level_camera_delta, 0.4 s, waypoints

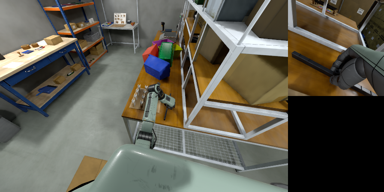R 205 707 533, 7 98 20, 94 0 -33, 9, tips 20 41 149, 31 69 150, 8 69 150, -13 48 80. Base. Head -75 48. Camera 728, -1 74 67, 100 1 0

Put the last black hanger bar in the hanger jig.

R499498500500500500491t502520493i498491496m499490496r500500494 B500500500
